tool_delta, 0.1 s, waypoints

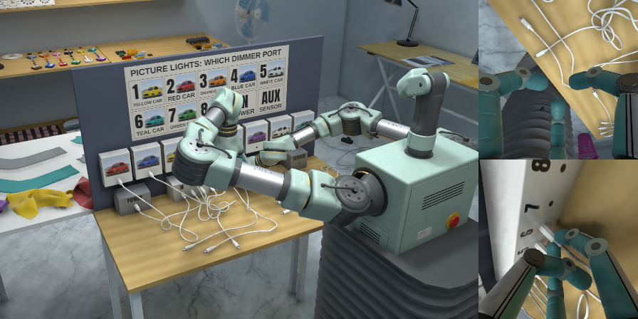R 10 889 1499, -46 77 45, 23 59 -78, 15, tips 0 28 102, 9 -2 146, -9 -2 146. L -34 716 1227, 0 100 -1, -44 0 90, 28, tips 0 22 133, 19 -11 132, -19 -11 132. Base. Camera 924, 0 47 88, 100 0 0

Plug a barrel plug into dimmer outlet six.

R501497501501499500497t500500500i489494493m510496495 L499500500500500501501t500501500i500500500m500500500 B500499500
